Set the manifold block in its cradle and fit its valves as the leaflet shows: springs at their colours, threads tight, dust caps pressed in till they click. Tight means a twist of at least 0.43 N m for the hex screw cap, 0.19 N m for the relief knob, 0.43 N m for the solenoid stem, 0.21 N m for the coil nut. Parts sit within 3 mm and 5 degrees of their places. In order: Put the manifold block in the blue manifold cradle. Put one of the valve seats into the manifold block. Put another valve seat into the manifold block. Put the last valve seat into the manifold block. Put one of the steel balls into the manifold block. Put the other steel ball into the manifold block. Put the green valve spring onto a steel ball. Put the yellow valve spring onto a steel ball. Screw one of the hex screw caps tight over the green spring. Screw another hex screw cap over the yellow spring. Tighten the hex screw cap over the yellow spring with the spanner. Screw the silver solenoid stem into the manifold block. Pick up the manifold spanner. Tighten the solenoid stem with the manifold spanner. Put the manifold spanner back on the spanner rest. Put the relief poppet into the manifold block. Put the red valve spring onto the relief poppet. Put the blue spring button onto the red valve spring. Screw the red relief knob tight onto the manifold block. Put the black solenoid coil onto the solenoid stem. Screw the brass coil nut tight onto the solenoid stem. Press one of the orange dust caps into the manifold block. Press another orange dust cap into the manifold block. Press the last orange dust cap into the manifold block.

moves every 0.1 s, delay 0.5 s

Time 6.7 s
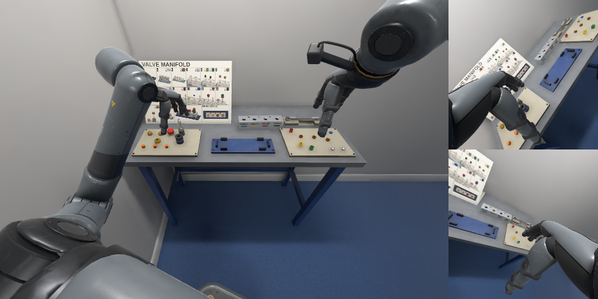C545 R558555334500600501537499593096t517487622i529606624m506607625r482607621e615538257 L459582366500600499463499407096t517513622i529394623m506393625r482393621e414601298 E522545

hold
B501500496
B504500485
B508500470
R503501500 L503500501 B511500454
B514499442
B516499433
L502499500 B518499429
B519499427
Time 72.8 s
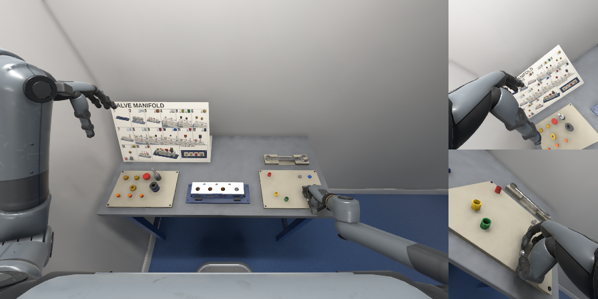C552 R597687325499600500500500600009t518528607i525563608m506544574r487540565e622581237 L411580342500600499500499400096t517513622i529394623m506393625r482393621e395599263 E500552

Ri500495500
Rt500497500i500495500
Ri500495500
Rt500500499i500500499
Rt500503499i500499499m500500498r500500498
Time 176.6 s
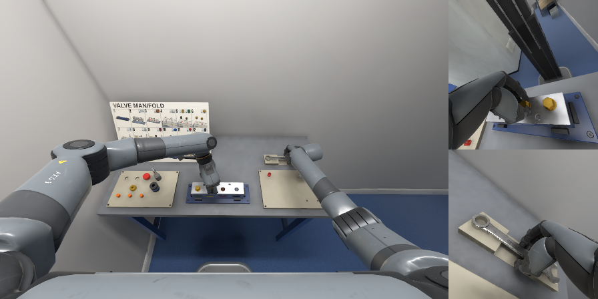C551 R587686383500600500502500600025t517526624i525567625m506567624r487540566e582609274 L483671332501600500464500593011t518466623i525439624m506438624r486457556e420578303 E500552

L501501499500542501500e514491505
L500501499500521501500
Rt500502499
hold
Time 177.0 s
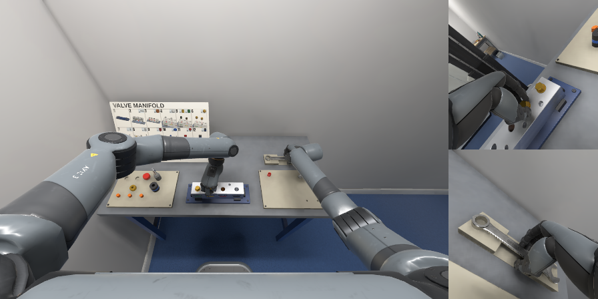C552 R587686383500600500502500600025t517526624i525567625m506567624r487540566e582609274 L484671332501600500532499595012t517467623i525440624m506438624r486457556e436577308 E500552

hold
R500498499t500501500 L500499499t499495499i500501500m500503499
R500494498t500499501 L500498499t500501500i500501500m500501500
R500493499 Li500499500m500499500
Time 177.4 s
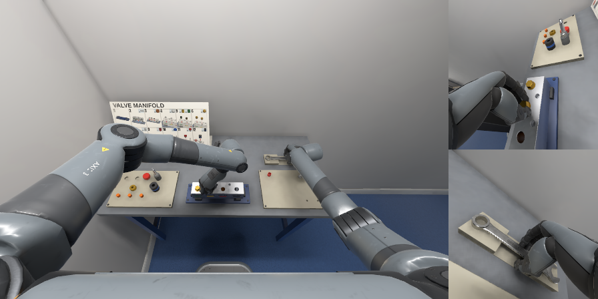C551 R587686383500600500502500600025t517526624i525567625m506567624r487540566e582609274 L484671332500600500578500562012t517467623i525440624m506438624r486457556e442573310 E500552

R500494499 Lt500501500i500498500m500498500
Lt500502500i500497500m500497500
R500499500 L500499499500496500500t500502500i500497500m500497500
L499500500500478500500t500507500i501493500m500494500r500502504
L498501501500458500500r500503506
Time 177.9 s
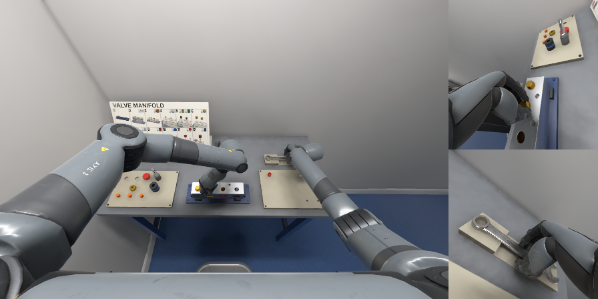C552 R587685382500600500502500600023t517527623i525567624m506567624r487540566e583609273 L484670332500600500579500562012t517468623i525439624m506438624r486457556e442573310 E500552

L498501500499448500500i500495501m500496500r500502507e483507495
L498500500499446499500t499502500r500501506
L499500500500445499500r500500504
L498500499500445500500e462501491
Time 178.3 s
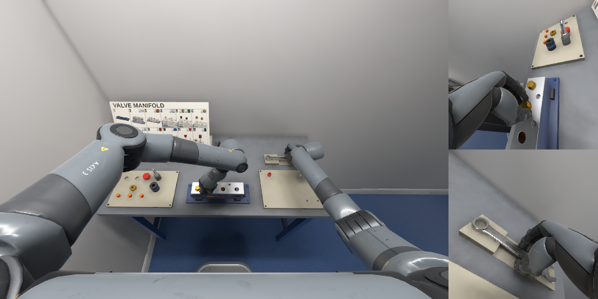C552 R587683382500600500503500600024t517526624i525567625m506567624r487540566e583609273 L484670332500600500577500563018t517471623i525437624m506435624r486457556e442573310 E500552

L499499499500446500500r500500501
L499500500500446499500r500500501
L500500499500446499500e455496481
L500500499500447499500
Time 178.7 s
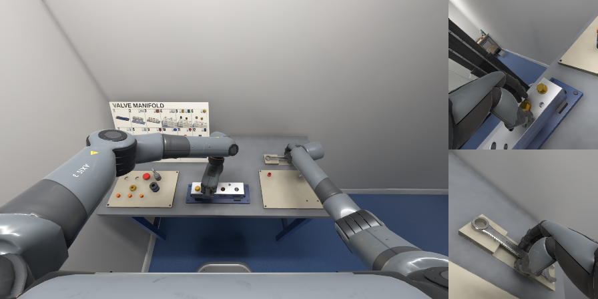C552 R587684382500600500503500600024t517526624i525567625m506567624r487540566e583609272 L484670332500600500518500598030t517477623i526430625m506430624r487460564e435576308 E500552

L500499499501451499500e464488482
L500500499501455499500
L501500499501460499500
L501500498501466499500
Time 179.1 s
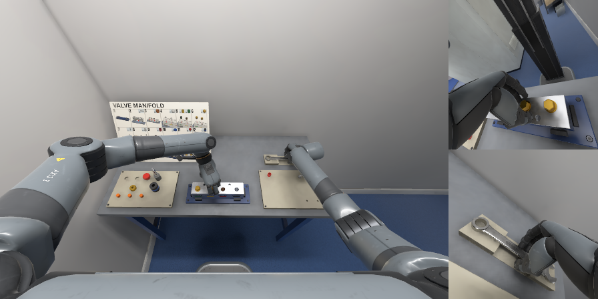C552 R587684382500600500503500600024t517526624i525567625m506567624r487540566e583609273 L483671332499600500441500581031t517477624i526430625m506429624r487460566e417577302 E500552

L502499498501470499500e483509481
L503499497500472498500
L502499498501469498500
L502499499501463499500
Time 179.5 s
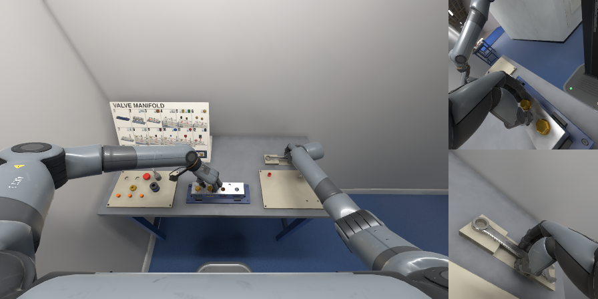C552 R587684382500600500503500600024t517526624i525567625m506567624r487540566e583609273 L483671332499600500402499520031t517478624i526430625m506429624r487460567e403572295 E500552

L501500499501458500500
L501500500502453500500
L501499500502448500500
L501499500501446501500e538549460
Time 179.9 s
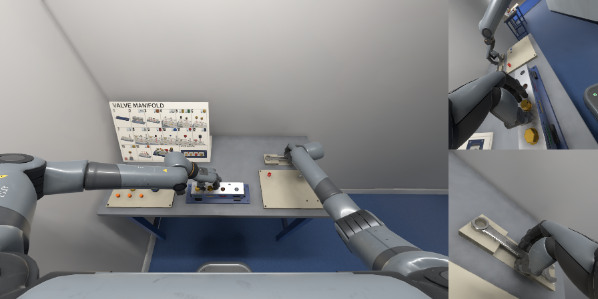C552 R587684382500600500502500600024t517526624i525567625m506567624r487540566e583609272 L484670331499600499404499473031t517478624i526430625m506429624r487460567e395575287 E500552

L501499501501445501500
L501500501501445501500e554535481
L501500500501445501500
L501499500501445501500e562522496
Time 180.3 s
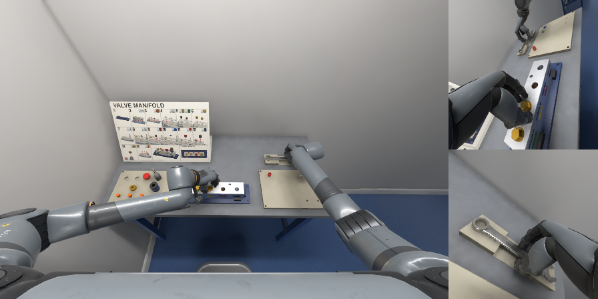C552 R587683382500600500503500600024t517526624i525567625m506567624r487540566e584609273 L485670331500600499436499423031t516478624i526430625m506429624r487460567e396598266 E500552

L502499500501449501500
L502499500500469501500
L501499499500489501500
hold
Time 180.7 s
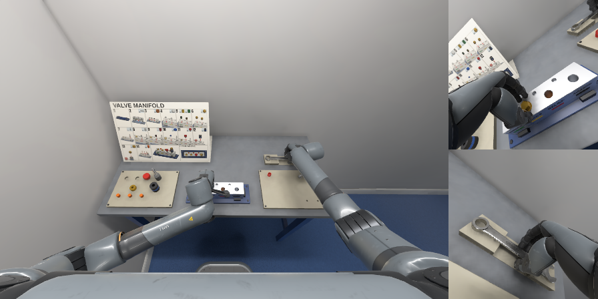C552 R587684382500600500503500600024t517526624i525567625m506567624r487540566e583609273 L484670331501600499512499401031t516478624i526430625m506429624r487460567e414616253 E500552

hold
hold
hold
L502499501
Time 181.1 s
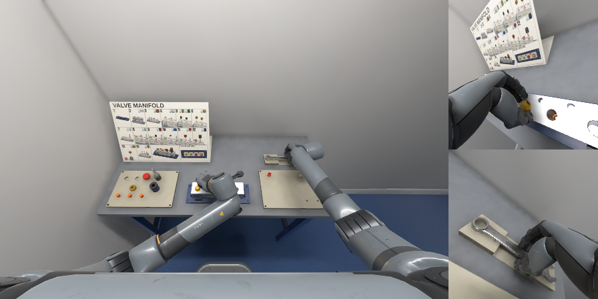C552 R587684382500600500503500600024t517526624i525567625m506567624r487540566e583609272 L485670331501600500571499430031t516478624i526430625m506429624r487460567e436622252 E500552

R501500500
hold
L500500500
hold
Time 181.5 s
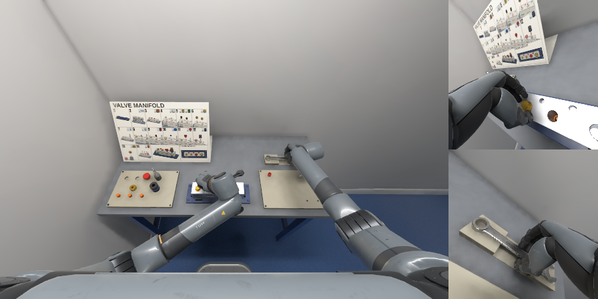C552 R587683382500600500503500600024t517526624i525567625m506567624r487540566e584609273 L485670331500600500573500431031t516478624i526430625m506429624r487460567e437623252 E500552

hold
R500499500 L500501500t500494500i499506500m500505500
L500502500t500489500i499511500m500511500
Lt501497500i500502500m500501500
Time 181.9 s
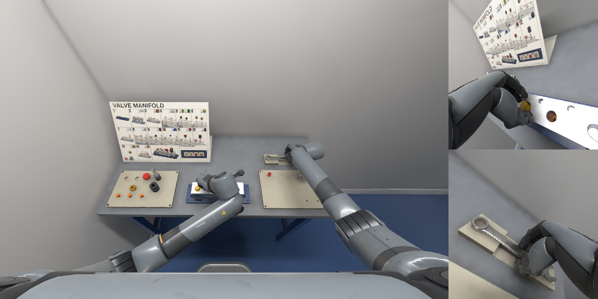C552 R587684382500600500503500600024t517526624i525567625m506567624r487540566e583609272 L485670331500600500572500431031t516478624i526430625m506429624r487460567e437622252 E500552

L500501500t501493499i500504499m500503499r500500498
Lt500501500i500504500m500505500r500500501
Lt500497499i500504499m500503499r500500501
Lt501493498i500504499m500503499r500500498
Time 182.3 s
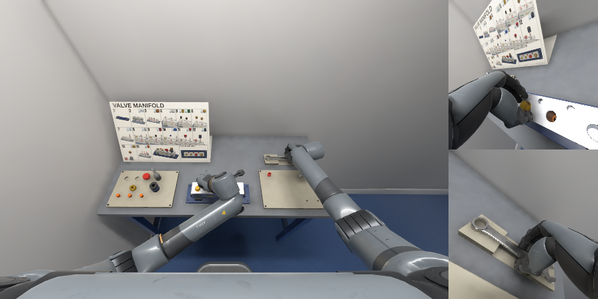C552 R587683382500600500502500600024t517526624i525567625m506567624r487540566e583609272 L485670331500600500572500431025t516474624i525433625m506432625r487460567e437622252 E500552

L500500499500503500500t501488497i500505498m500504498
L500500499500522500500t501492498i500503499m500503499r500500497e473496500
L500500500500543500500i500504499m500504499r500500497
L499500500500553500500t501492498r500500497
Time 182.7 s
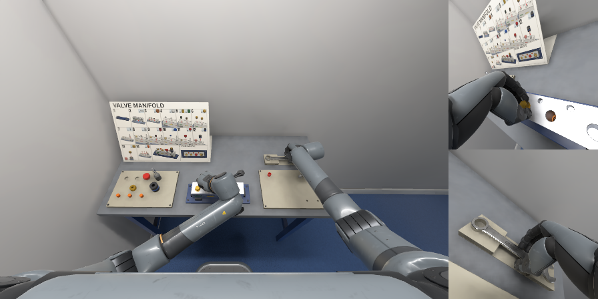C552 R587683382500600500503500600024t517526624i525567625m506567624r487540566e583609273 L485670332500600500572500431015t517470624i525439625m506438625r487460566e437623252 E500552

L499500500500554500500t501490497m500505498r500500497e441476507
L499500500500554500500t500489497i500505499r500500497
L499500500500555500500t500488497m500505498e449462522
L499500500500555500500i500505498r500499497
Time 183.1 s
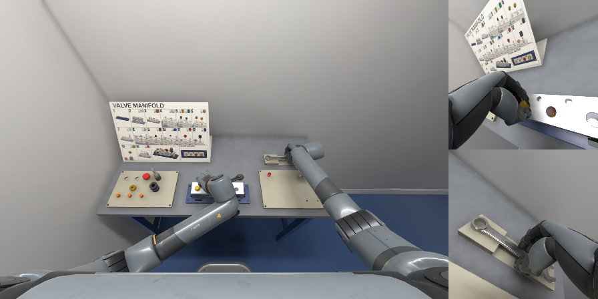C552 R587683382500600500503500600024t517526624i525567625m506567624r487540566e583609272 L485671331500600500555500417013t517469623i525439624m506437624r487460564e432622252 E500552

L499500501500554500500
L499500501500549500500e478445550
L499500501499544499500i500503499r500499499
L498500502499539499500
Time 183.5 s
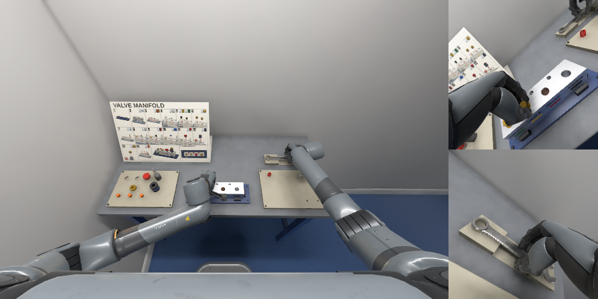C551 R588683383500600500503500600025t517526624i525567625m506567624r487540566e584609273 L485671331500600500488500401013t518469623i525440624m506438624r487460560e409613255 E500552

L499500502500532500500
L498501503500527501500e518459540
L498501504500526501500e518475528
L498501504500527501500e514496514
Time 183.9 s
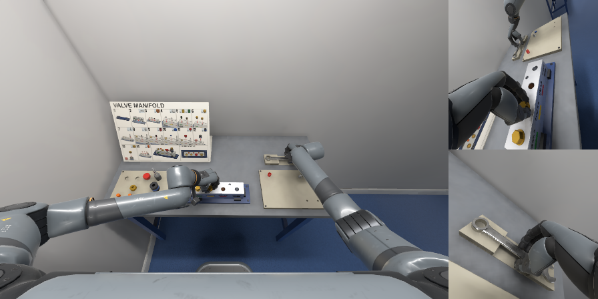C551 R588683383500600500503500600025t517526624i525567625m506567624r487540566e584609273 L485671331499600501421500438012t517468623i525442624m506438624r487459557e395592272 E500552

L499501504500533501500e514515506
L499501503499540500500
L499501503499546500500
L500501503500551500500
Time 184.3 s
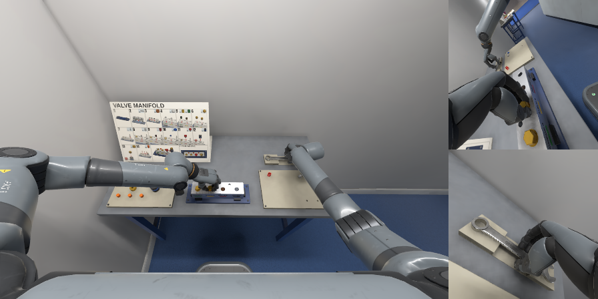C551 R587683383500600500503500600025t517526624i525567625m506567624r487540566e583609273 L484671331500600500401500488012t518468623i525441624m506438624r487458557e397571292 E500552

L501501503500553501500t499489497i500506499m500508498r500499500e545507521
L501501503500554501500
L501501502500555501500e549501518
L502502502500555501500
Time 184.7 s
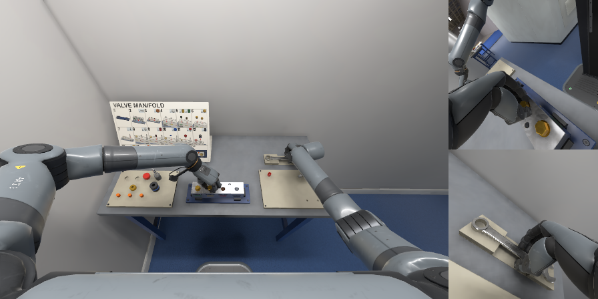C551 R588683383500600500503500600025t517526624i525567625m506567624r487540566e584609273 L484671331500600500408500540011t518467623i525440624m506437624r487458557e404573296 E500552

R500500501 L502502502500555501500
L503501501501555501500e534496508
L503501500501555501500
L504501499501554501500e523488507
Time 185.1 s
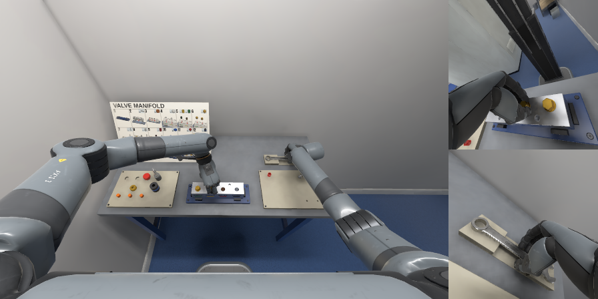C551 R588684383500600500503500600025t517526624i525567625m506567624r487540566e583609273 L483671332501600500463500593011t518467623i525441625m506438625r486457556e421577304 E500552

L503501499500541501500e516488505
L503501498500520500500
L503501498500505500500
hold
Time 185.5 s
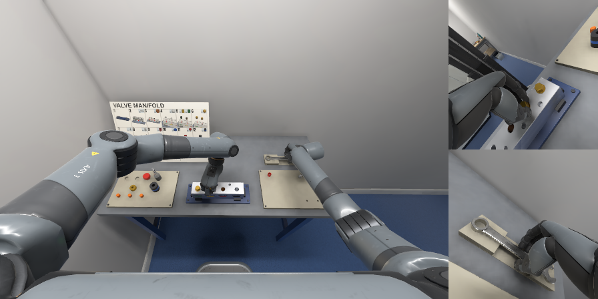C552 R587683383500600500502500600025t517526624i525567625m506567624r487540566e583609273 L483671332500600500542500591011t518468623i525441625m506438625r486457556e437576308 E500552

Rt500501500 Lt498489496i500504498m500506497
Rt500506500i500495500m500495500 L502500498t499495498i500502499m500503498
L502499498t500501500i500500501m500500501
Rt500506500i500495500m500495500 L502498498i500499500m500499500
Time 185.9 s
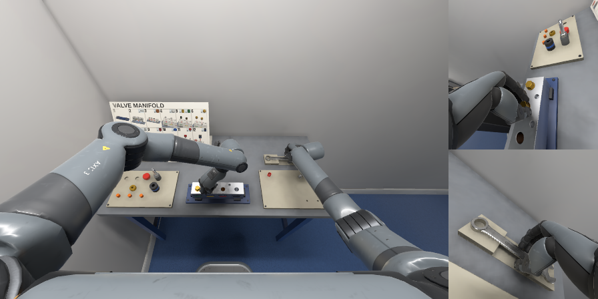C552 R587683382500600500503500600025t517526624i525567625m506567624r487540566e583609272 L483671332500600500579500562011t518468624i525441625m506438625r486457556e443572310 E500552

Rt500502500i500499500m500499500 Lt500502500i500499500m500498500
Rt501508498i500497499m500497499r500500499 Lt500502500i500498499m500498499
Rt502514495i500494498m500494497r500500497 Lt500503500i500497500m500496500
Rt502516494i499492497m500493496 L500500499500486500500t499508500i501489500m500492500r500502504
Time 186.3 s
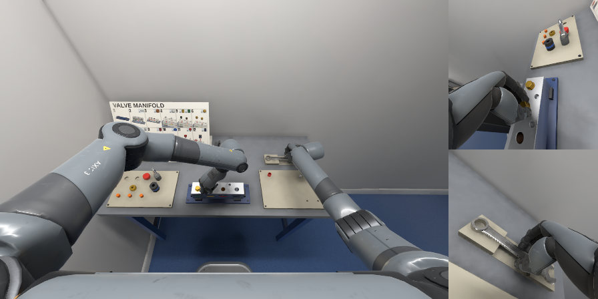C552 R588683382500600500503500600022t517528624i525566625m506566624r487540566e584609272 L484671332500600500579500562012t517468623i525441624m506438625r486457556e443572310 E500552

Rm500493497r500500497 L499500500500464500500t499507500i501490500m500494500r500501505
Rt501516495i499491497m500492497r500500497 L498500501500450500500t499504500i501494500r500501505e484506496
L498500500500447500500i500499500r500501505
Ri499492498r500500497 L498500500500446499500r500501505
